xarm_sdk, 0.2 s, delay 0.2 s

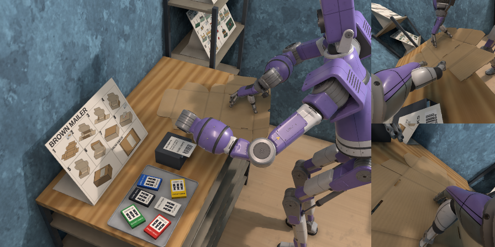R 414 -19 837, 0 0 -100, 100 1 0, 96, tips 15 -11 123, 21 106 124, 4 107 125, -13 107 122. L 513 306 882, 0 0 -100, -18 98 0, 58, tips 78 -76 81, 27 -144 97, 4 -154 102, -18 -145 97. Base. Camera 67 1389 2067, 30 -66 -68, -91 -41 0
right.set_servo_cartesian([413.8, -19.0, 837.2, -179.8, 0.0, 90.3])
right.set_gripper_position(850)
right.move_thumb(15.5, -11.5, 123.3)
right.move_index(21.2, 105.7, 124.2)
right.move_middle(3.9, 106.9, 125.2)
right.move_ring(-12.5, 107.0, 121.8)
left.set_servo_cartesian([513.4, 306.4, 882.1, -180.0, 0.2, -169.8])
left.set_gripper_position(514)
left.move_thumb(77.6, -75.6, 81.2)
left.move_index(26.9, -143.7, 96.7)
left.move_middle(4.2, -153.6, 101.9)
left.move_ring(-18.0, -144.8, 97.3)
base.move(0.0, 0.0, 0.0)

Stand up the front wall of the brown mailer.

right.set_servo_cartesian([411.9, -19.8, 832.2, -179.3, 0.1, 90.3])
right.set_gripper_position(778)
right.move_thumb(15.4, -7.6, 124.5)
right.move_index(21.1, 105.8, 124.3)
right.move_middle(3.9, 100.0, 126.2)
left.set_servo_cartesian([513.6, 306.3, 882.0, -180.0, 0.2, -169.8])
left.set_gripper_position(570)
left.move_thumb(68.1, -69.1, 94.4)
left.move_index(27.1, -144.4, 95.9)
left.move_middle(4.1, -153.1, 102.4)
